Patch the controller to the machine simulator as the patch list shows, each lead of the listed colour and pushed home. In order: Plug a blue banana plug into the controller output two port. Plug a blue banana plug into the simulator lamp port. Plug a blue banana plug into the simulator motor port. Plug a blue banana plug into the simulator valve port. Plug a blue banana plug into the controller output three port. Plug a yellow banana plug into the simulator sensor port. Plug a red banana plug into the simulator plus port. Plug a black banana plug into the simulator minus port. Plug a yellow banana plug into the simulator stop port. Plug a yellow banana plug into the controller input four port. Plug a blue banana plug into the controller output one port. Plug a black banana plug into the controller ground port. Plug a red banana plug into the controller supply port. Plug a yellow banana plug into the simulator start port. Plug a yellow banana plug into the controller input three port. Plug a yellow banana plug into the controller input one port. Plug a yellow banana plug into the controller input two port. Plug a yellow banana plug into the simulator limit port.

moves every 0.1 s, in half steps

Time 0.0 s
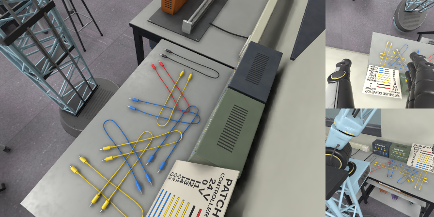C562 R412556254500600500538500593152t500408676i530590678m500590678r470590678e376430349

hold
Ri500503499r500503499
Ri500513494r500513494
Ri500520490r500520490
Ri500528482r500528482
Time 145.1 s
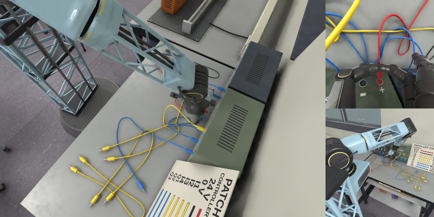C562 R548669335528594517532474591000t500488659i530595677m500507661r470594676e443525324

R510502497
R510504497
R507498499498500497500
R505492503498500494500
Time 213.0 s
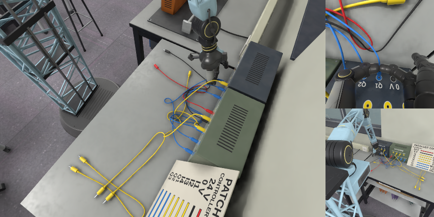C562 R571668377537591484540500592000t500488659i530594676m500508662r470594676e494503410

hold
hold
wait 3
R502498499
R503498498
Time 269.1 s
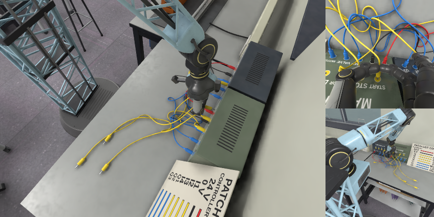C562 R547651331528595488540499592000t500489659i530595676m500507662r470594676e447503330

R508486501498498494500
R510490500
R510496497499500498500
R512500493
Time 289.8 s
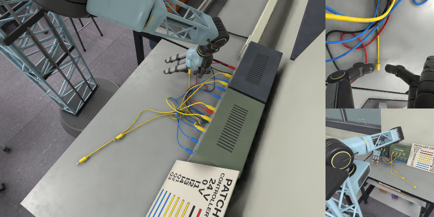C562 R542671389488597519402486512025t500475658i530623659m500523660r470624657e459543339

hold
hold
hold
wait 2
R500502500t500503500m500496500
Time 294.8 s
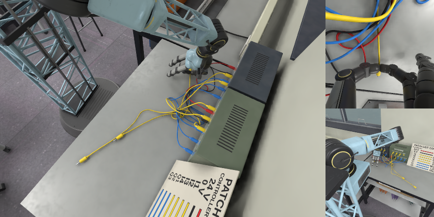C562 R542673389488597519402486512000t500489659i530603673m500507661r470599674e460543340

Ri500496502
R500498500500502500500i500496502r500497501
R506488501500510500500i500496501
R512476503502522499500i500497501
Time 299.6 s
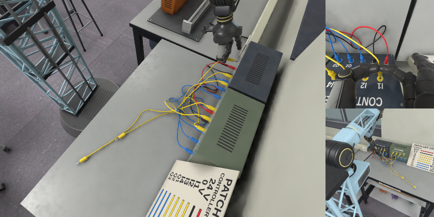C562 R581650394532593481553500585000t500489659i530595676m500507661r470594676e485502379

R503496498
R505496496
R506500495
R508502494
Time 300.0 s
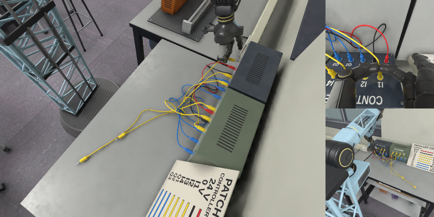C562 R582650393532593481552500585000t500489659i530595676m500507661r470594676e485502378

R509500495
R507496499
R507494502
R510494503
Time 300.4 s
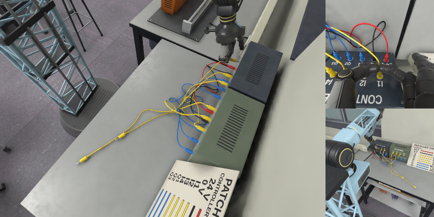C562 R584649393532593481553500585000t500489659i530595676m500507661r470594676e485503378

R511496501
R512498496
R511500494
R511500494
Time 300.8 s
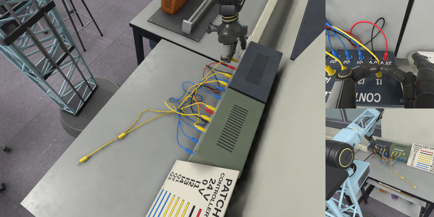C562 R585649393532593481553500585000t500489659i530595676m500507661r470594676e485504379

R512498493
R514498492m500477484
R515498490
hold
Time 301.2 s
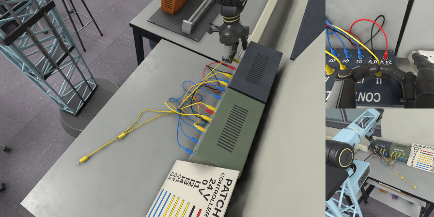C562 R587649392531593481553500585000t500489659i530595676m500507661r470594676e485505379

hold
hold
R505498493t500514490r500501500
R502498496t500507494i500509496m500487490r500509496
R503492495t500494499i500520489m500504497r500520489
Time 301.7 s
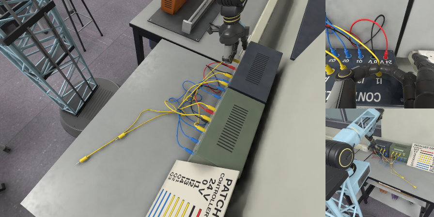C562 R587649392532593481553500585000t500488659i530596676m500507661r470596676e485505379

R506484495t500487499i500523486m500515499
R505476496t500486500i500520486m500517500r500516489
R500470497t500488501m500514502r500514489
R487466506t500495500i500507493m500506501r500511491
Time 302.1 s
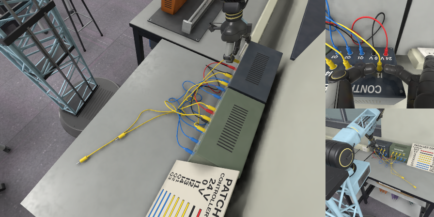C562 R587645391532593481553500585022t500476658i530621660m500522660r470617663e484502378

R476460511500502500500m500501500
R467460511501510502500i500502498e486454498
R461462505504520502500i500505496e483456495
R440466489505528503500i500505496e476446489
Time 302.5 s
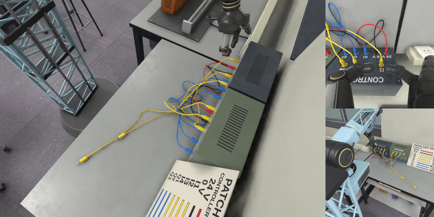C562 R581636393530593480559499581025t500475658i530621660m500523660r470624657e481491378

R420468474505532503500e470438485
R407476454504532502500e463438476
R400486442504530502500e459444471
R398496433505530503500e458452467
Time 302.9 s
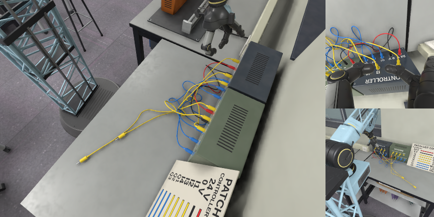C562 R561631384525594476576496565025t500475658i530624658m500523660r470624657e474478374

R401498430505530503500e460460466
R403502429504528502500e460466466
R403504429504528502500e460468468
R403504429504528502500e458472467
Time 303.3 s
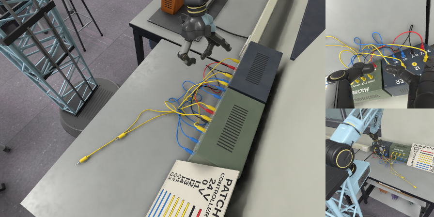C562 R539631369519595475588494547025t500475658i530623658m500523660r470624657e465469367

R403504429504528502500e457472465
R404504428503528500500e460478466
R407506428503528500500e459480464
R406506427503528500500e457484465
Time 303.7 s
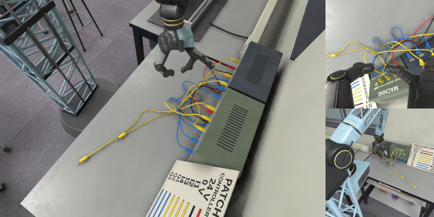C562 R518632353514595474596493527025t500475658i530623658m500523660r470624657e455464359

R406508427503526500500e456486464
R406508427503526500500e455490462
R409510427503526500500e453492460
R407512428503526500500e453496460
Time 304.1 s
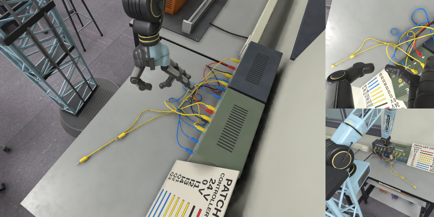C562 R498634337510596474599492507025t500475658i530623658m500523660r470624657e445461351

R409514427503528500500e454502458
R409516427503528498500
R407518425503530498500
R407520425502530499500
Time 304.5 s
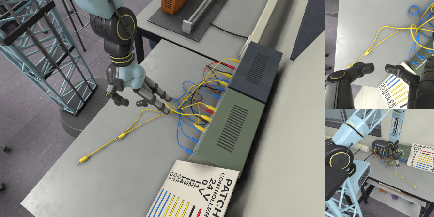C562 R477637321505597475598491485025t500475658i530623658m500523660r470624657e434462341

R409524427502530499500
R410528426503530498500
R410530426502530496500
R410536428502532496500e439532449
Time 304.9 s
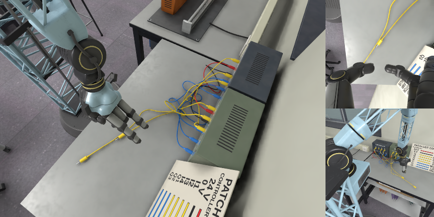C562 R457643305502597476592489462025t500475658i530623658m500523660r470624657e422466331

R412542432500534497500e442538449
R419552434500536497500e445548450
R429564439502538496500
R447576455502538496500
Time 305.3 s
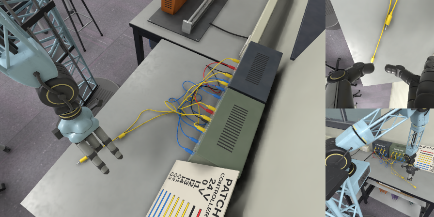C562 R439655290497597477578488438025t500475658i530623658m500523660r470624657e411477320

R466580471499536496500
R482568484499530496500
R491550492500520497500
R499526498499510498500
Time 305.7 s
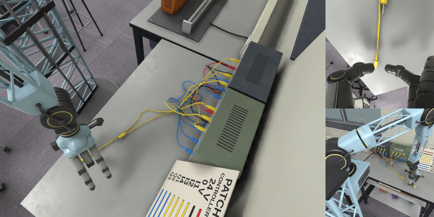C562 R434670286495598479561487422025t500475658i530623658m500523660r470624657e407491313

hold
hold
hold
hold
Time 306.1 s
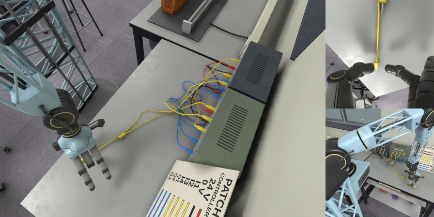C562 R434671286495598479560486422025t500475658i530623658m500523660r470624657e406492313

hold
hold
R498502501t500504500m500497500
R498506501t500502499i500501499m500497499
R500510503500502500500t500506498i500498501m500491496r500495504
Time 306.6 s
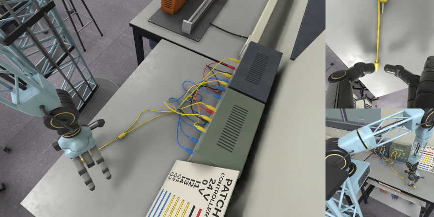C562 R434672286495598479560486421020t500477657i530623659m500521660r470624657e406493312

R500510503t500502500i500501499m500498500r500501500
R500510503t500502499m500497499r500500501
R500510503t500506497i500501499m500491496r500496504
R500510503t500501501i500504496m500501502r500501499
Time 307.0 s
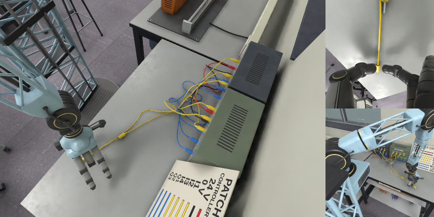C562 R434674287495598479560486421009t500481656i530620661m500513657r470622659e406495312

R501510502t500502499i500502498m500496499r500499501
R500512500t500498502i500505496m500506503r500504497
R498512501m500504502r500504496
R498512501i500505496r500503497
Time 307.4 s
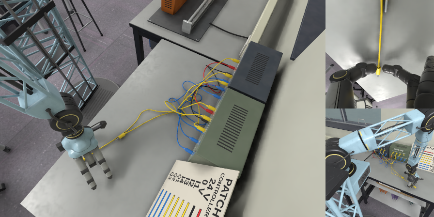C562 R434677287495598479560486421014t500480657i530623658m500517660r470623659e406498311

R501510502
R501510502r500503497
R500510500i500501499
R500512500r500504496
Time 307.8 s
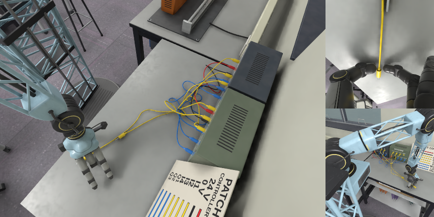C562 R434679287495598479560486421015t500480657i530623658m500518660r470622659e406500311

R500508500
R500498500
Rt500499502
hold
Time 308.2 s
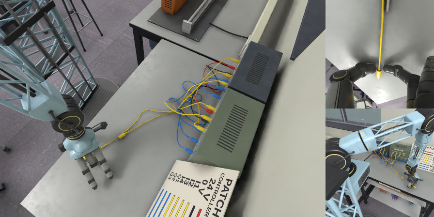C562 R434679287495598479560486421015t500480657i530623658m500518660r470622659e406500310

hold
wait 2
Rt500502500m500497500r500503498
Rt500505500m500495500
Rm500495500
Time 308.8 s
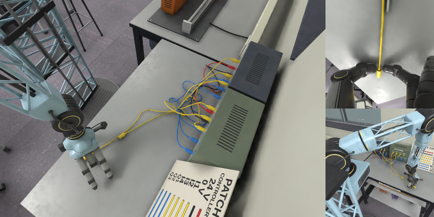C562 R434679287495598479560486421009t500482658i530623658m500515660r470624658e406500310

Rt500504500m500495500
Rt500504500m500495500
Rm500495500
Rt500504500m500495500
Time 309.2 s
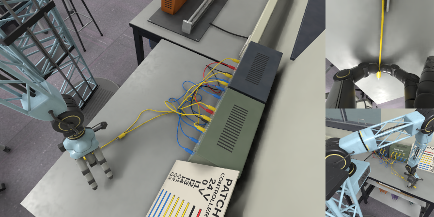C562 R434679287495598479560486421000t500486658i530623658m500510660r470624657e406500310

Rt500504500m500496500
Rt500504500m500494500
Rt500505500m500494499
Rt500500499m500498498
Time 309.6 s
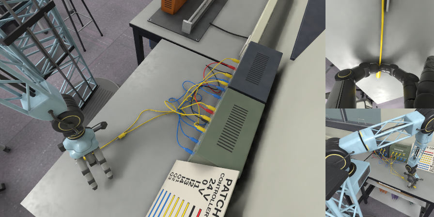C562 R434679287495598479560486421000t500488659i530623658m500509662r470624657e406500310

Rt500506496i500500499m500490494r500498502
R500498500t500511493i500497503m500482488r500493506
R500490500t500516490i500493506m500475483
R500482500t500515491i500492506m500476484r500492506
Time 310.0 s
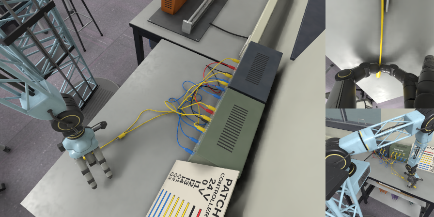C562 R434678287495598479560486421000t500488659i530618663m500508661r470619662e406499311

R500472500t500511493i500490507m500482488r500492506
R500472500t500507495i500491506m500487492r500492506
R500484500i500492505r500492505
Rt500508495i500492505r500492505
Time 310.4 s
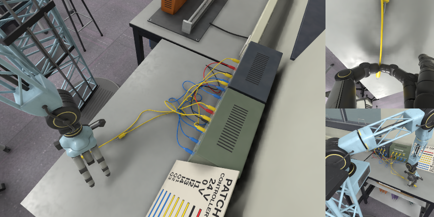C562 R434673287495598478560486421000t500488659i530607670m500508662r470609669e406495312

R500500500i500492504r500492505
Ri500494503r500492505
Ri500495502r500492505
R507494505500498500500i500495502r500494503
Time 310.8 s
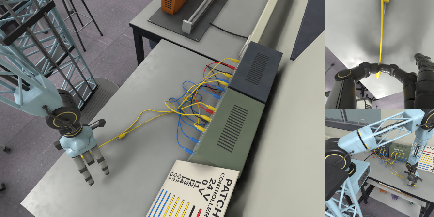C562 R434673287495598479560486421000t500488659i530599674m500508662r470600674e406495312

R518482516500494500500i500495502
R535468531498486501500i500496502
R553456545500480503500r500498501
R569446555501474502500r500497501
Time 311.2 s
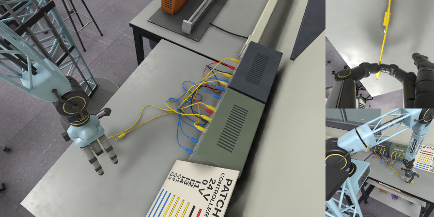C562 R443665294497597478569486429000t500488659i530595676m500508662r470597676e411489315

R577440564501472502500t500509494m500485490
R579440570502470503500t500509495m500486492
R580442572502468503500t500510494m500484490
R583446572502468503500t500512493m500482488
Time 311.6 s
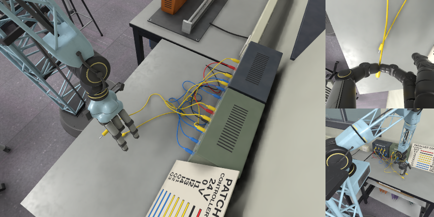C562 R458654308500598478582488445000t500488659i530595676m500508662r470594676e422476325

R583450572501468502500t500513492m500480486
R586456572500468503500t500514491m500478485e549466548
R588464573501466504500t500515490m500476483e549476545
R590472574501464504500e550484544
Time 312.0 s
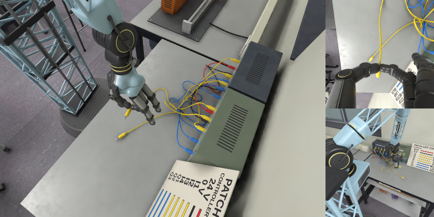C562 R480643326504598479595490471000t500488659i530595676m500508661r470594676e434468336

R591478576500464503500e548490541
R592482577501464502500
R592486577501464502500
R592490577500464503500e546510532
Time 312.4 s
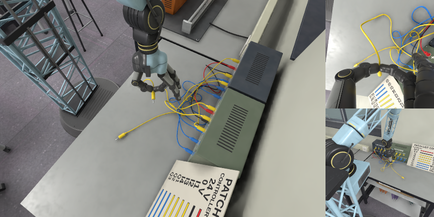C562 R500640343507598481600492498000t500488659i530595676m500508661r470594676e445467345

R592494577500462503500e545518528
R595496578498462501500e545522528
R597498577500462500500
R595502575498460501500
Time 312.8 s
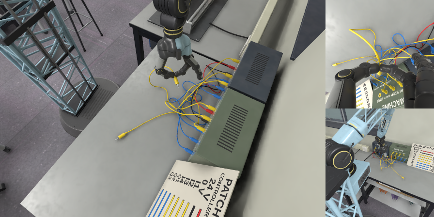C562 R521639360511598483596494527000t500488659i530595676m500508661r470594676e455472352

R596502572498460501500e546536525
R597504571498458501500e542542520
R598506568498458501500e543546522
R600510568498456501500e544552524
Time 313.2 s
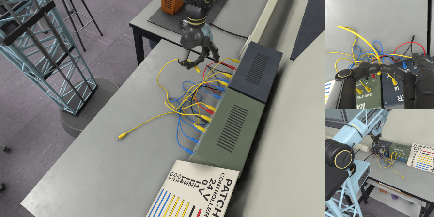C562 R543640375514598486583497556000t500488659i530595676m500508661r470594676e465481357

R602512564497452500500e543560522
R599516554497448500500
R587518533497448500500
R572520514497452500500
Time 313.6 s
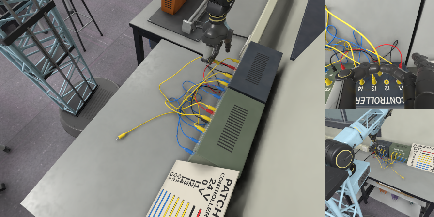C562 R564644386517598490555499583000t500488659i530595676m500508661r470594676e473495361

R553518499498460497500
R534518491498472497500
R521522488
R515528490e503534495
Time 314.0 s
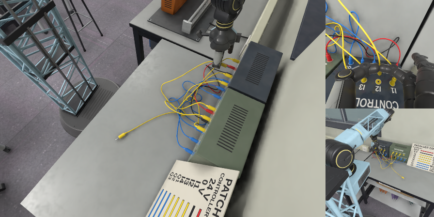C562 R571649384519598491540500592000t500488659i530595676m500508661r470594676e475504360

R515524490t500513491i500499500m500480486r500499500e503532495
R511518491t500509494i500497501m500485490r500497501e503524498
R508508494t500508495i500498501m500487492r500498501e504512502
R503506498r500500501e502504503
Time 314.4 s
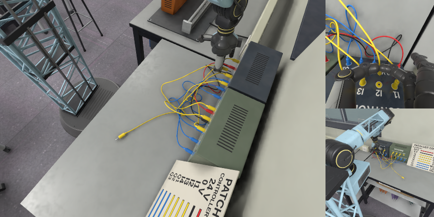C562 R573652383519598491541500591000t500488659i530593677m500508662r470592677e476510360

Ri500501500r500501500e502500503
Rt500509494m500485491r500501499
Rt500508495m500487492
Rt500509494i500501499m500485491r500501499
Rt500508495m500487492
hold
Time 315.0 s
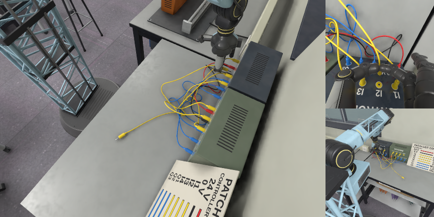C562 R573653383519598491541500591000t500488659i530594677m500508662r470594676e476510360

hold
hold
R502498499497500492500
R502496499492500483500
R500496503491500479500t500509494m500485490r500501500
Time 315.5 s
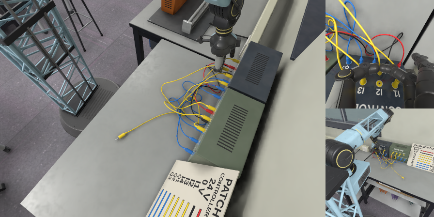C562 R574652382525596488541500591000t500488659i530594676m500508662r470594676e477506362

R498496501491502479500t500511493m500483489
R500496500491502479500t500512492m500481487
R499496498491500479500t500513491m500479485e505478519
R498496501491500479500t500515490m500477484
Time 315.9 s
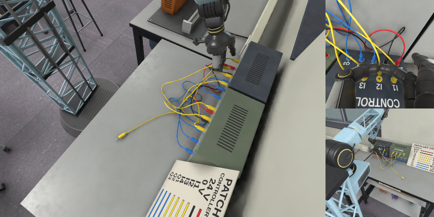C562 R574651382540590482542500591000t500488659i530594676m500508661r470595676e479499368

R497498500492502481500m500476483
R500498500494502487500
hold
Rt500512492i500499501m500480487r500498501
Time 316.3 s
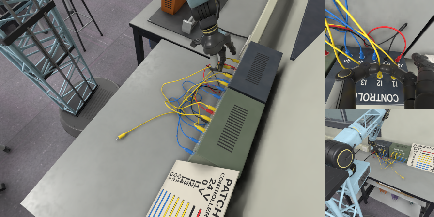C562 R574651382548585478543499590000t500488659i530594676m500508661r470595676e478500366

Rt500509494i500497501m500486491r500497501
Rt500508495i500498501m500487492r500498501
hold
R500500500i500502500r500501500
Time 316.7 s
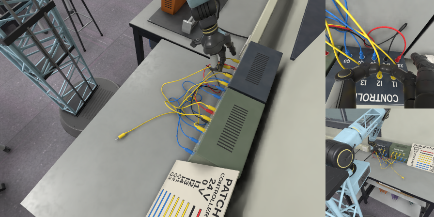C562 R574651382548585478543499590000t500488659i530593677m500508662r470593677e478500366

Rr500501499
Ri500501499
hold
Rr500501500
hold
Ri500501500
R500500497
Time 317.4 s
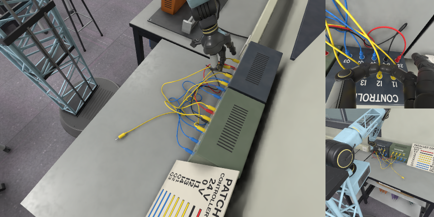C562 R574651382548585478543499590000t500488659i530594676m500508662r470594677e478500366

R503498495
R506500495
R509500495
R509500498499500498500
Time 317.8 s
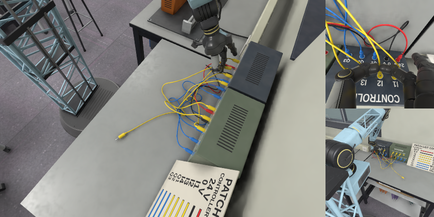C562 R576651381548585478543500590000t500488659i530595676m500508662r470594677e478500367

R507496502499500496500
R505494503498500494500
R505494503497500492500
R505494506497500492500
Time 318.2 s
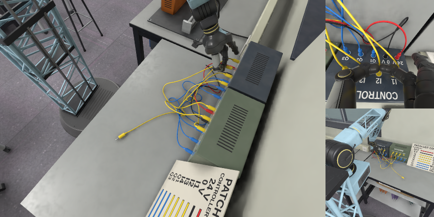C562 R577650382552582476543499590000t500488659i530595676m500508662r470594677e478502366

R508492507497500492500
R510494503498500494500
R509498498
R509500493t500510493m500484489
